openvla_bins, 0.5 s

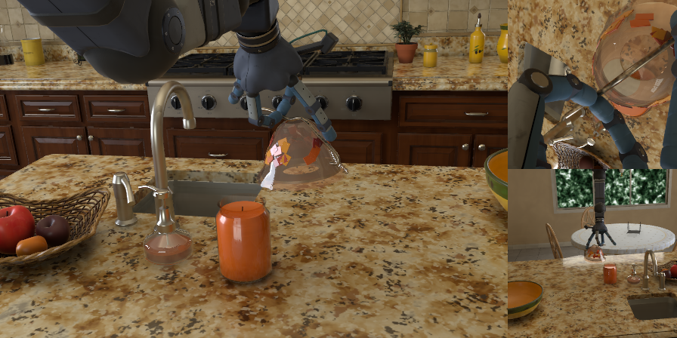R 44 -84 889, 23 64 73, -60 69 -41, 0, tips 0 -6 132, 92 0 145, -1 8 133, -99 0 141. Base. Camera 1411, -5 -94 -33

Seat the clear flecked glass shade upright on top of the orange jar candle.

64 143 139 128 105 120 0 128 128 128 128 128 128 128 128 127 128 128 128 128 128 128
